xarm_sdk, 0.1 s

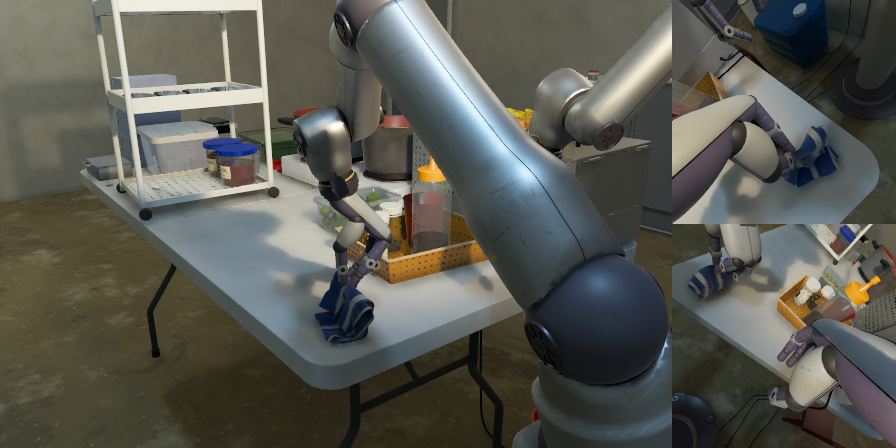R 448 50 135, -20 -8 -98, 90 39 -21, 44, tips 16 21 137, 25 81 138, 6 81 137, -15 82 134. L 493 306 83, -4 31 -95, -11 94 31, 0, tips 16 -34 135, 22 -49 136, 6 -50 137, -12 -52 134. Camera -368 519 481, 93 -20 -32, -22 -98 -3
right.set_servo_cartesian([447.7, 50.2, 134.9, -167.6, -0.2, 113.3])
right.set_gripper_position(352)
right.move_thumb(16.4, 21.1, 136.7)
right.move_index(25.2, 81.3, 138.0)
right.move_middle(5.5, 81.3, 137.5)
right.move_ring(-14.5, 81.9, 133.9)
left.set_servo_cartesian([493.3, 306.4, 82.5, 161.8, 0.0, -173.3])
left.set_gripper_position(0)
left.move_thumb(16.1, -34.1, 135.2)
left.move_index(22.2, -49.3, 136.1)
left.move_middle(5.5, -49.6, 136.8)
left.move_ring(-11.9, -52.3, 133.5)

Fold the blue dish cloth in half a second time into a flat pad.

right.set_servo_cartesian([447.6, 50.1, 135.0, -167.6, -0.2, 113.3])
right.move_thumb(16.1, 20.8, 136.5)
right.move_index(24.7, 81.4, 137.9)
right.move_middle(5.5, 81.4, 137.5)
right.move_ring(-14.1, 81.9, 133.8)
left.set_servo_cartesian([489.0, 317.6, 82.5, 161.8, 0.0, -173.8])
left.move_thumb(18.9, -55.7, 128.1)
left.move_index(21.3, -37.3, 130.4)
left.move_middle(5.5, -44.7, 133.4)
left.move_ring(-12.3, -52.2, 133.6)
